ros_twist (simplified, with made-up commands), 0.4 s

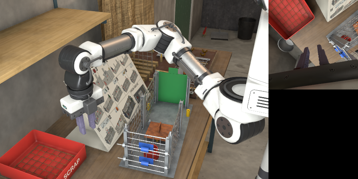R 645 150 204, 1 -7 -100, -38 -92 6, 24. Base. Camera 237 714 732, 35 -78 -51, -92 -40 -2

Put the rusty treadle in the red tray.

twist: {linear: {x: -0.088, y: -0.123, z: 0.023}, angular: {x: 0.13, y: 0.00, z: -0.58}}
gripper: {position: 0.024}
cmd_vel: {linear: {x: 0.000, y: 0.000}, angular: {z: 0.000}}
